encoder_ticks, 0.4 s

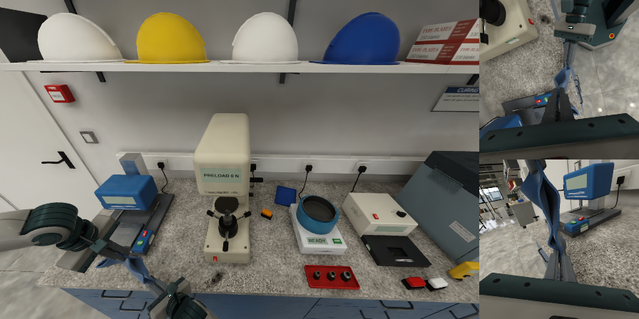R joints 2 -7 -62 89 -3 -26 21, 375 357 922, 45 83 -34, 78 -54 -30, 5. L joints -39 98 18 142 68 -64 -39, 387 400 1096, 20 -6 -98, -97 16 -20, 5. Torso joints 914. Camera 141 7 1658, 83 2 -56, 3 -100 0
2075,1970,1338,3058,2014,1757,2281,5,1599,3159,2256,3660,2818,1324,1607,5,914

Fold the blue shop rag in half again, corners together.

2066,1964,1363,3050,2019,1761,2535,0,1600,3015,2245,3659,2690,1360,1460,0,914
